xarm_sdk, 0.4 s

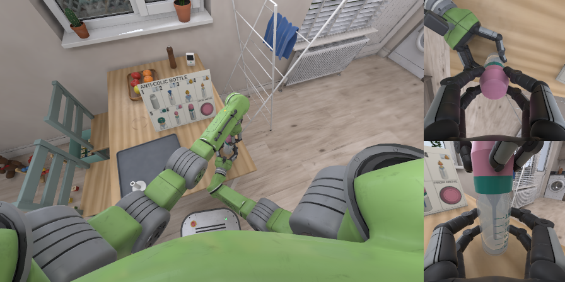R 487 -162 813, 90 -43 -6, -43 -90 0, 48, tips 19 -32 146, 18 32 146, -18 32 146, -18 -32 146. L 491 -163 906, 0 0 -100, 93 37 0, 30, tips 20 22 145, 18 -24 146, -18 -24 146, -18 23 146. Base. Camera 96 -10 1604, 49 -7 -87, -14 -99 0
right.set_servo_cartesian([487.4, -161.8, 812.8, 179.3, -86.5, -24.8])
right.set_gripper_position(321)
right.move_thumb(18.6, -31.5, 145.7)
right.move_index(18.4, 32.1, 145.7)
right.move_middle(-18.4, 32.0, 145.7)
right.move_ring(-18.4, -31.7, 145.8)
left.set_servo_cartesian([491.0, -163.4, 905.9, 180.0, 0.1, 111.8])
left.set_gripper_position(199)
left.move_thumb(19.8, 21.9, 145.2)
left.move_index(18.4, -23.7, 145.7)
left.move_middle(-18.4, -23.8, 145.6)
left.move_ring(-18.4, 23.0, 145.9)
base.move(0.0, 0.0, 0.0)

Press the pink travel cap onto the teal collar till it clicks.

right.set_servo_cartesian([487.4, -161.9, 812.7, 180.9, -86.5, -26.4])
right.set_gripper_position(220)
right.move_thumb(18.5, -0.2, 133.7)
right.move_index(20.4, -13.0, 125.7)
right.move_middle(-16.4, -13.1, 125.7)
right.move_ring(-16.4, 13.3, 124.8)
left.set_servo_cartesian([491.3, -163.2, 908.0, 180.0, 0.0, 111.9])
left.set_gripper_position(101)
left.move_thumb(18.2, -6.7, 131.4)
left.move_index(18.4, 19.1, 122.7)
left.move_middle(-18.4, 18.8, 122.7)
left.move_ring(-18.4, -20.8, 121.0)
base.move(0.1, 0.0, 0.0)
